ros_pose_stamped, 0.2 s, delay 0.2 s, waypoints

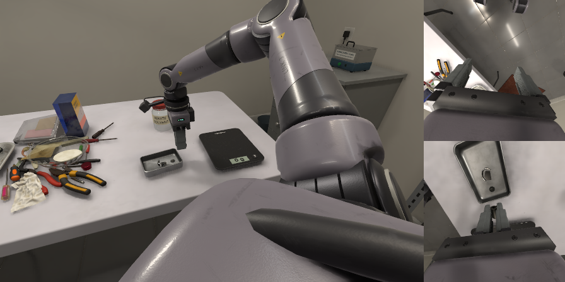R 431 -525 67, 0 0 -100, 71 -70 0, 13. L 404 -6 292, 0 0 -100, 0 100 0, 94. Camera 98 -80 434, 37 -75 -55, -89 -45 0
right_pose: {position: {x: 0.4306, y: -0.5248, z: 0.0667}, orientation: {x: -0.922, y: -0.386, z: -0.003, w: 0.001}}
right_gripper: {position: 0.0131}
left_pose: {position: {x: 0.4035, y: -0.0058, z: 0.2919}, orientation: {x: 0.000, y: -1.000, z: 0.000, w: 0.000}}
left_gripper: {position: 0.0940}

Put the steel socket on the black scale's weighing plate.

right_pose: {position: {x: 0.3675, y: -0.6080, z: 0.0659}, orientation: {x: -0.923, y: -0.386, z: 0.000, w: 0.000}}
right_gripper: {position: 0.0000}
left_pose: {position: {x: 0.4035, y: -0.0057, z: 0.2920}, orientation: {x: 0.000, y: -1.000, z: 0.000, w: 0.000}}
